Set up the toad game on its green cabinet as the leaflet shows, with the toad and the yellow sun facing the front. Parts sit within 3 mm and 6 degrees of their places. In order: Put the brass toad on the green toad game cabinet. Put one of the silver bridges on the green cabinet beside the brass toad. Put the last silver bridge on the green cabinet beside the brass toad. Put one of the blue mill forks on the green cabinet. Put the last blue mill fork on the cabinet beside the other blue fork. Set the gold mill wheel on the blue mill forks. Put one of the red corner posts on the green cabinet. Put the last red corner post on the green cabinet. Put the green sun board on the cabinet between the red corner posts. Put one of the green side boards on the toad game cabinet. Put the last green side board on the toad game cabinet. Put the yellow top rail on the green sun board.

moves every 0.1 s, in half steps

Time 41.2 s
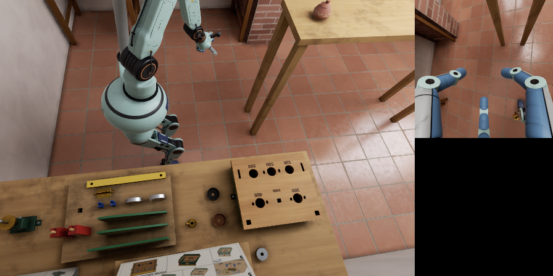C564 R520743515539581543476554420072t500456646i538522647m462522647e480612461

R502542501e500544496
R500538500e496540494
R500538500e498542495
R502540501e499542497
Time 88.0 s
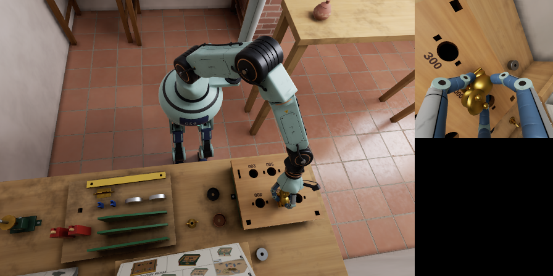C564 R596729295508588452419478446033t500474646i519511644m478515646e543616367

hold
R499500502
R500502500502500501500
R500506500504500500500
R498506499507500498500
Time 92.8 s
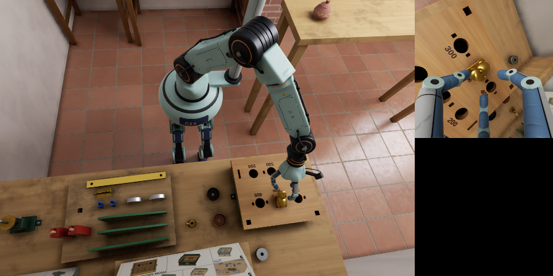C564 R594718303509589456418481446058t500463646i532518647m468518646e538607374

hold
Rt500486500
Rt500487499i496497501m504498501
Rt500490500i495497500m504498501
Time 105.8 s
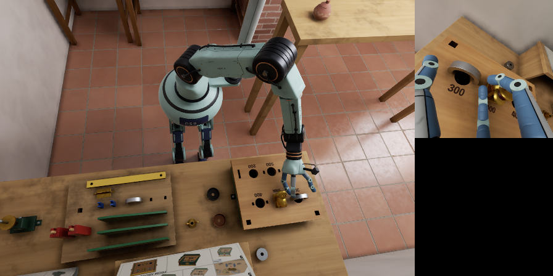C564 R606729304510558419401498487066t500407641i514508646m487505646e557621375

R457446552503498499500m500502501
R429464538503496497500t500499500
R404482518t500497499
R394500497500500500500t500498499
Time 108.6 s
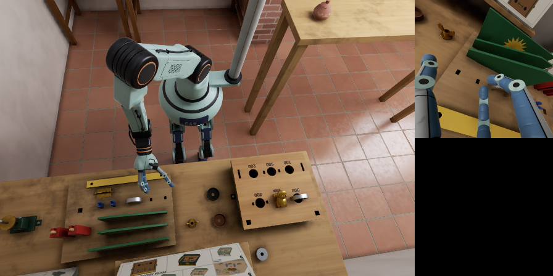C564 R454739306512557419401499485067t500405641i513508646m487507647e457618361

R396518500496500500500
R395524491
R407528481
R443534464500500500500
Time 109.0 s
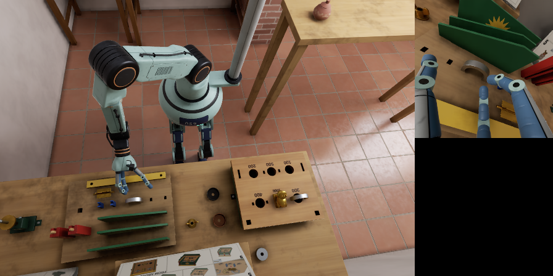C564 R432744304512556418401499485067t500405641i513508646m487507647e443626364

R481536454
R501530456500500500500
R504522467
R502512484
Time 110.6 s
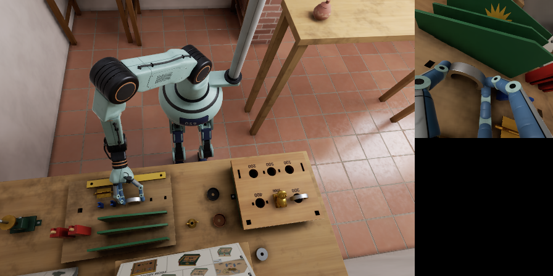C564 R431751295513556418401499484043t500429645i507505645m496507645e443633358

R499498502t500524502
R499486502
R500470500
R506456500
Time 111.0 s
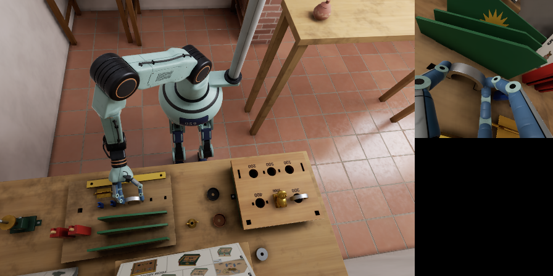C564 R432747295513556418401499484042t500429645i507505645m496508645e444630359

R519452501
R551456500500502500500
R583462501
R603470499
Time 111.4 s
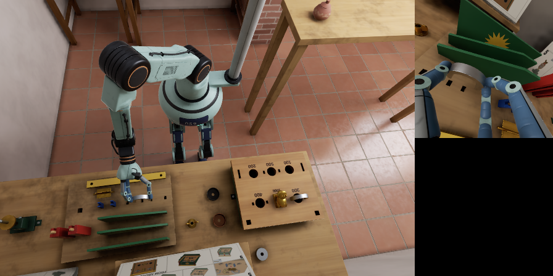C564 R442739295512556418401499486042t500429645i507505645m496508645e453621360

R605476498500500500500
R607478499
R607480499
R607480499502500501500
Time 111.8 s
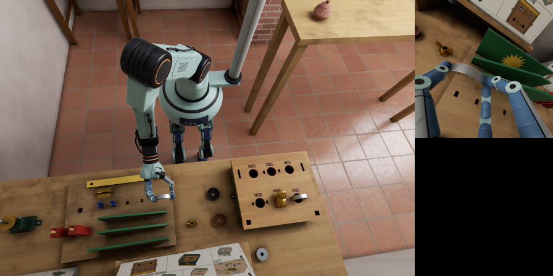C564 R468733295511556418401499486042t500429645i507505645m496508645e469614358

R608480497
R608482497
R608484497
R606484496
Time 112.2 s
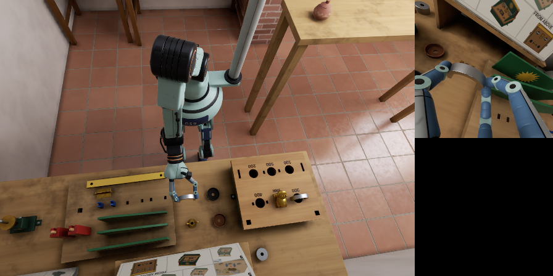C564 R491729295511557418401499486042t500429645i507505645m496508645e487609358

R608484495
R608486497
R607486499
R609486500
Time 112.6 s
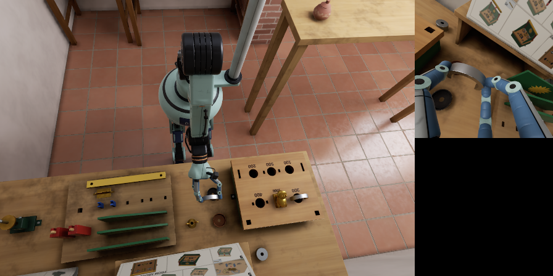C564 R514726295511557418401499486042t500429645i507505645m496508645e503606360

R610486498
R610486498
R608486497498500499500
R607488499
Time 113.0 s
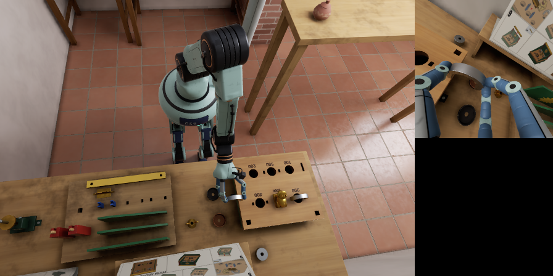C564 R538723294510556418401499487042t500429645i507505645m496508645e518605365

R609490500
R610490498
R604496496
R582516498503500499500
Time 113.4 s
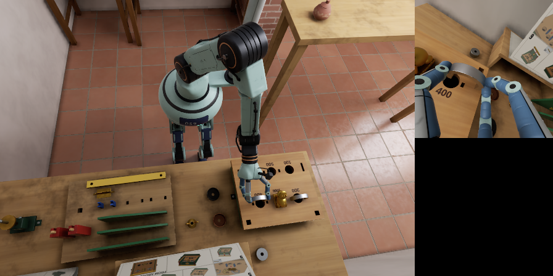C564 R561723294510556418401499487042t500429645i507505645m496508645e530607368

R552534498
R526542499
R507536498
R500520500
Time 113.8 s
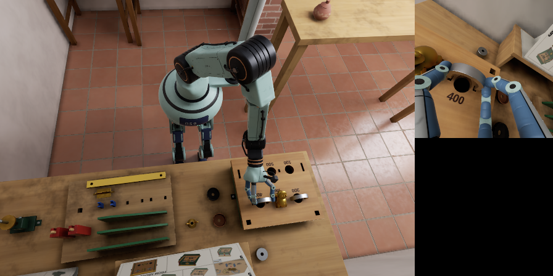C564 R566730294510557418401499487042t500429645i507505645m496508645e537613365

hold
hold
R498500499
R498502499
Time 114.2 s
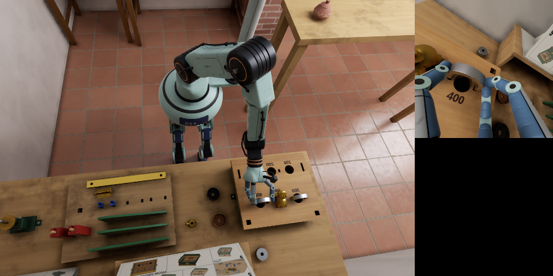C564 R566731294510557418401499487042t500429645i507505645m496508645e537614364

R500504500502500501500
R501508498504500501500
R501510498
R500510500
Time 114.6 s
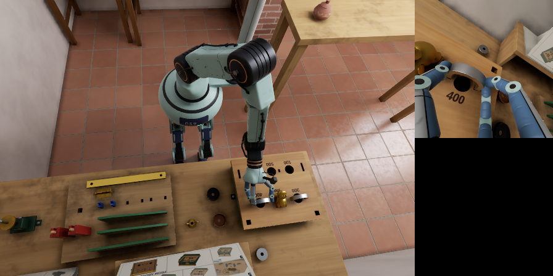C564 R566733293510558419401499487042t500429645i507505645m496508645e537615363

R500510500
R500510500
R500510500
R500510500
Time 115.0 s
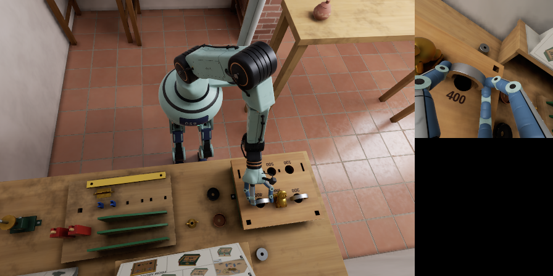C564 R566735294510558419401499487042t500429645i507505645m496508645e538616362

R500510500
R500510500
hold
hold
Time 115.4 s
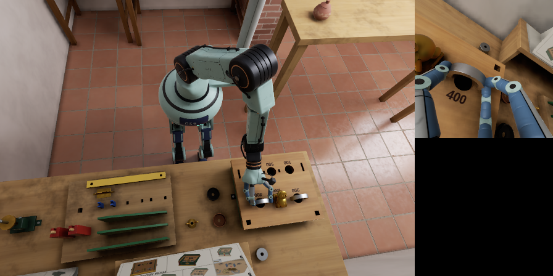C564 R566736294510558419401499487042t500429645i507505645m496508644e539618361

hold
Rt500501502i507503502m491499502
Rt500503503
Rt500506504i507503502m491499502
Rt500506503i508502502m489497502
Rt500503502i503501501m489497502
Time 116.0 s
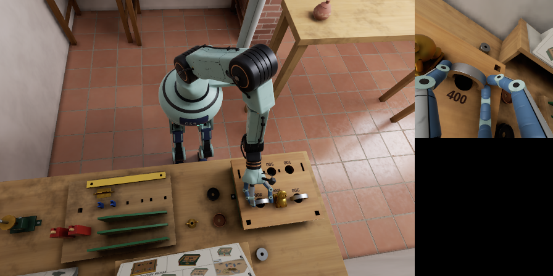C564 R566736294510558419401499487052t500428648i514508647m490510646e539618361

Rt500499501i500499500m489497502
Rt500494499m490496501
Rt500490496m494494500
Rt500485494i499500500m496493500
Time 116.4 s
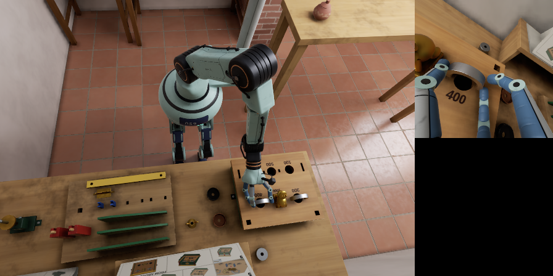C564 R566736293510558419401499487058t500422647i514507647m484509647e539618361

Rt500493498m503498500
Rm505498500
Rt500499501m507499500
R502500501t500496499m506498499
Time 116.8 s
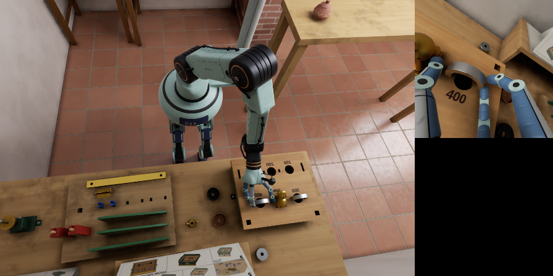C564 R566736294510558419401499487062t500415645i514508647m488509648e539618361

R499488508t500495498m505496498
R496476518t500494497m500496498
R494464528t500494497m494497499
R483458534
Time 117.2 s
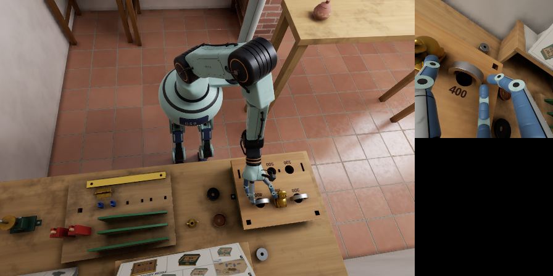C564 R565732297510558419401499487064t500407642i514508647m490505646e537613365

R451464529502498501500t500498500m496502501
R417474518504498500500t500501501
R395486508507498498500m501502501
R386496503510496497500t500504502m501501500
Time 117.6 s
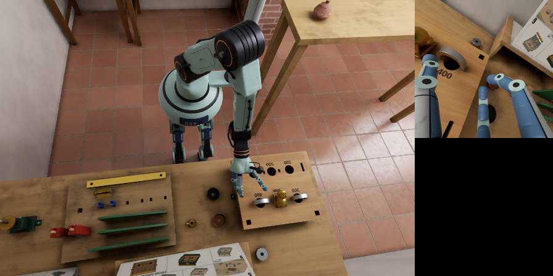C564 R549726302512560421401500485067t500406642i514508647m486507647e526605369

R389500502511498498500t500501501
R387500499511498500500
R387500499511498500500
R387500499511500500500t500502500
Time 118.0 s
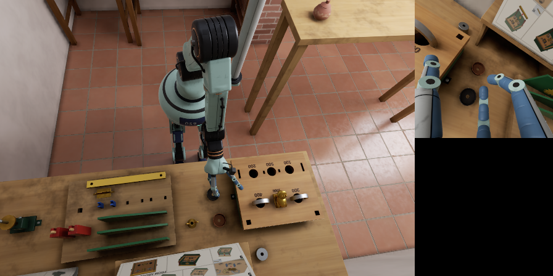C564 R528726302514565426402502483066t500407643i514508647m487507647e509601368

R389500500510500502500t500501500
R389500500509500503500t500501500
R389500502509500503500t500499500
R389502502510500502500t500499500
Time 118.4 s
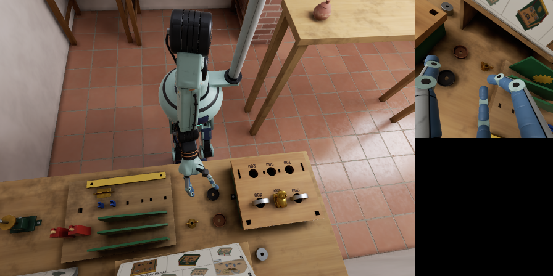C564 R500726302514571431402502482066t500408643i514508647m487507647e495599370

R390502502510502502500
R389504506509502503500t500501500
R389504506507500505500
R390504504508502503500
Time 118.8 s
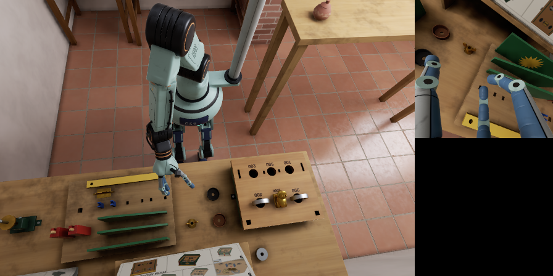C564 R476727303513576436402502483065t500409643i514508647m487507647e483599371

R390504504508502503500t500499499
R389504506507502505500
R392504505507502505500
R390504504508500503500
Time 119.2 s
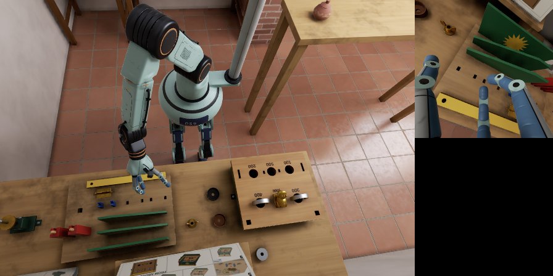C564 R452728304511579440401501484066t500408642i514508647m487507647e472602372

R388506504508500503500
R389506502509500503500
R389506500509500503500
R394510499509502503500
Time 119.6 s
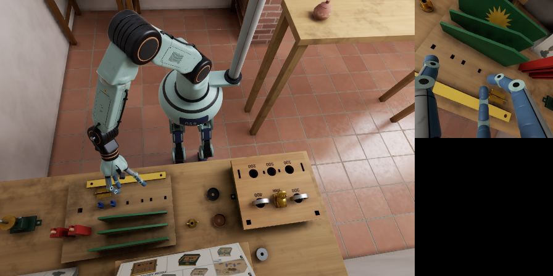C564 R428730304510583445401501483066t500408642i514508647m487507647e460607371

R415522492508502503500
R445534482506500502500
R474536478
R494532481
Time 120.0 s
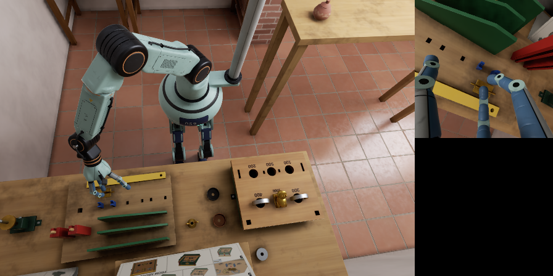C564 R414736301509586449401501484066t500408642i514508647m487507647e451616368

R502518488
hold
hold
hold
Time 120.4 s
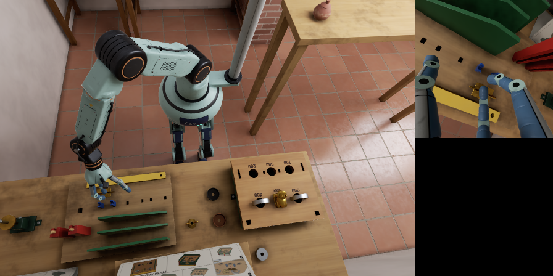C564 R415738299508586449401500484066t500408642i514508647m487507647e451617366

R502510494t500520504i496498500m503498500
R504520489t500522504
R504528484t500523503
R502530484499500502500t500522501
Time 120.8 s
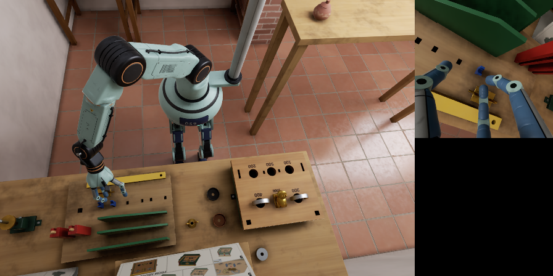C564 R415743297508586449401500484046t500432647i510506647m489506647e450620364

R502528484t500521500m501500500
R504526484t500518500
R503524486t500513500
R503524486t500512500
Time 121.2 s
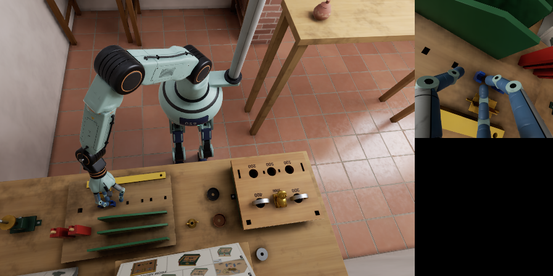C564 R416749294508586449401499484030t500453647i510506647m490506647e449625360

R502518488t500512500
R501514492t500512500
R503508497t500513500
R504504500t500513500
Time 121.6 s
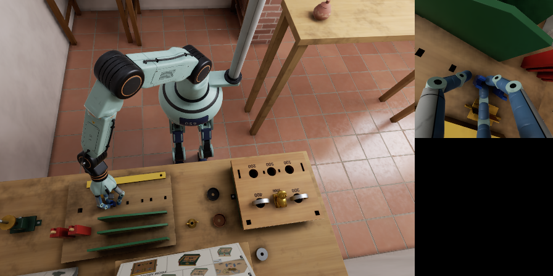C564 R416751292508586449401499484022t500466647i510506647m490506647e448627358

R504500500t500513500
R504500500t500513500
Rt500513500
Rt500502498i497498498m503498498
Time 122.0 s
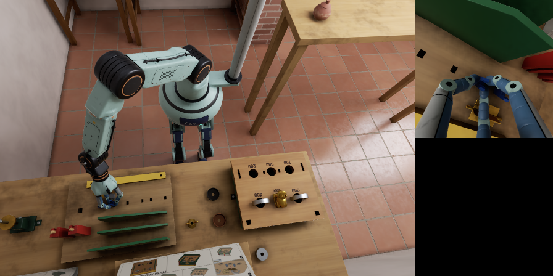C564 R417751292508586449401499484011t500483648i510506647m490506647e448627358

Rt500505497i489493495m511494495
Rt500509494i483489490m517490491
Rt500513493i483489489m516490490
Ri484490489m516491490
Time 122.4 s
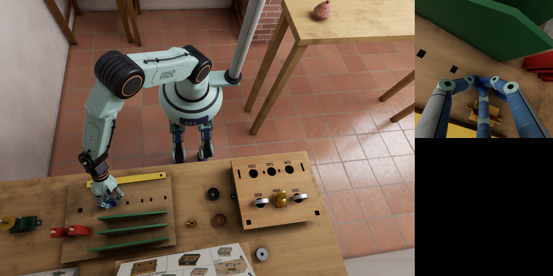C564 R417751292508586449401499484004t500482646i506503645m494503645e448627358

Rt500513494i484491489
hold
hold
Rt500512494
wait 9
R500486500
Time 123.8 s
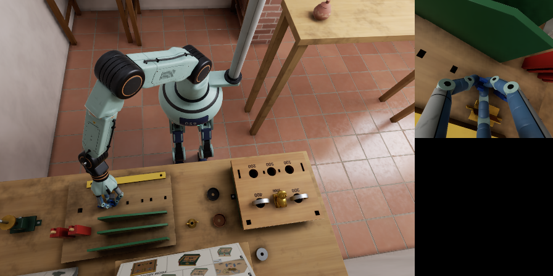C564 R417751292508586449401499484004t500482646i506503645m495503645e448627358

R502470501
R508458503
R519454505
R552460510498500499500
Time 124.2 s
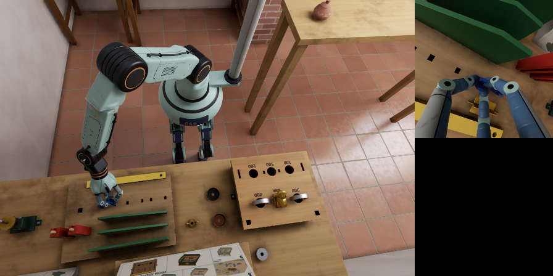C564 R419743293508585449401499484004t500482646i506503645m495503645e452621361

R583470518496500500500
R601480522
R606486524499502502500
R606488524
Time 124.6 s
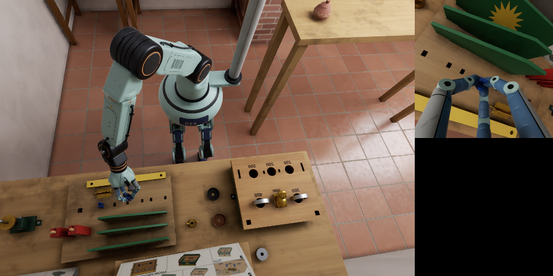C564 R436738297507584447401498485004t500482646i506503645m495503645e464611364

R606486524
R604488523502500501500
R604488523502502501500
R607488522502502501500
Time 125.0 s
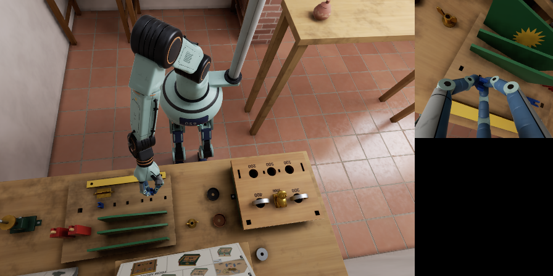C564 R462735303504585447401496486004t500482646i506503645m495503645e478603367

R605488522502500501500
R605488522502500501500
R605488522
R601490522503500499500
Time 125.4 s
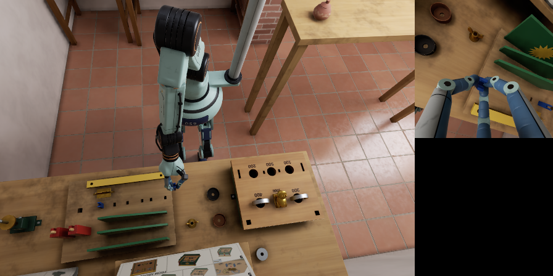C564 R485732308503585448401495487004t500482646i506503645m495503645e491598371

R597490521
R597490521501500496500
R596490518
R593490519500498496500
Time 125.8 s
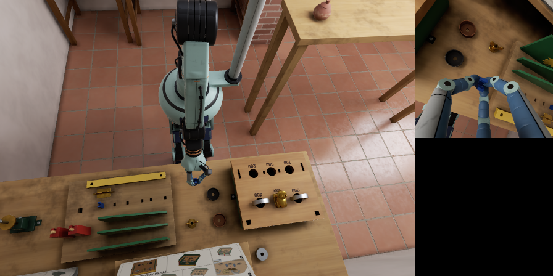C564 R505730312504586449401496487004t500482646i506503645m495503645e501596376

R593490519
R592490517500498496500
R594490517
R592490517500500496500
